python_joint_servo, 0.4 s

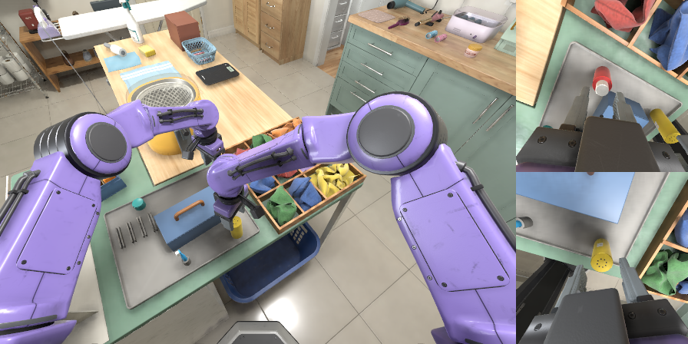R joints 115 -12 44 85 -36 -55 23, 441 69 122, 0 0 -100, 88 -47 0, 54. L joints 105 3 24 53 -11 -67 0, 638 155 128, 0 0 -100, -63 -78 0, 40. Torso joints 832. Base. Head 0 52. Camera 126 0 741, 62 0 -79, 0 -100 0
right.servo_j([2.000, -0.205, 0.763, 1.489, -0.630, -0.956, 0.400])
right.gripper.move(0.054)
left.servo_j([1.832, 0.044, 0.424, 0.923, -0.188, -1.171, 0.006])
left.gripper.move(0.040)
torso.move(0.832)
base.move(0.000, 0.000, 0.000)
head.move(0.000, 0.907)

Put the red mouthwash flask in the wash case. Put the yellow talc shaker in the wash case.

right.servo_j([1.974, -0.221, 0.745, 1.473, -0.644, -0.934, 0.397])
left.servo_j([1.806, 0.039, 0.420, 0.908, -0.194, -1.154, -0.001])
head.move(0.002, 0.908)
